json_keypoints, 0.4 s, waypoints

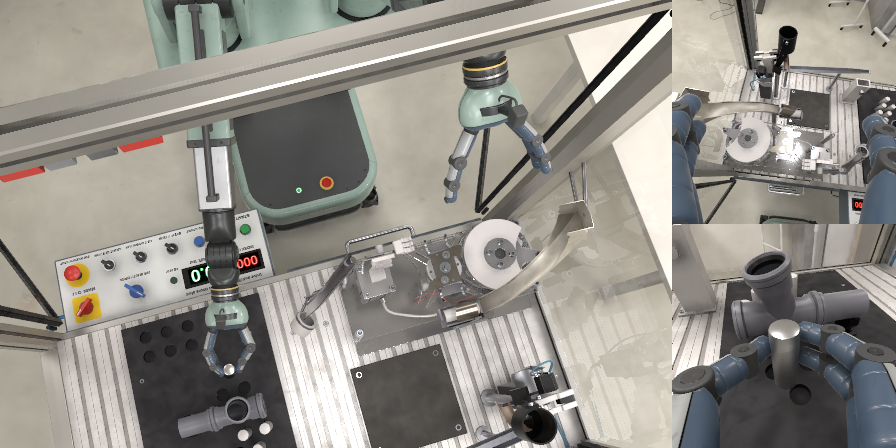R 748 -316 913, 93 -19 -32, -20 -98 2, 18, tips 0 -17 145, 12 18 147, -12 18 147. L 615 196 1422, 75 3 -66, 8 -100 5, 126, tips 0 75 145, 12 -74 147, -12 -74 147. Camera 823 -123 2298, -22 8 -97, 27 96 2
{"right": {"points": [636.9, -292.5, 951.9, 751.9, -297.2, 912.9, 744.4, -334.4, 913.7], "thumb": [0.0, -17.3, 144.9], "index": [11.5, 17.8, 146.5], "middle": [-11.5, 17.9, 146.5]}, "left": {"points": [525.1, 192.4, 1501.2, 620.8, 123.3, 1425.1, 608.9, 268.8, 1418.3], "thumb": [0.0, 75.2, 145.4], "index": [11.5, -74.1, 146.5], "middle": [-11.5, -74.1, 146.5]}}

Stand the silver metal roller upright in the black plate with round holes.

{"right": {"points": [638.1, -298.3, 919.3, 752.4, -311.5, 883.3, 747.6, -334.1, 883.9], "thumb": [0.0, -1.8, 139.2], "index": [11.5, 5.4, 142.5], "middle": [-11.5, 5.4, 142.5]}, "left": {"points": [524.9, 192.7, 1501.2, 620.7, 123.6, 1425.1, 608.8, 269.0, 1418.3]}}
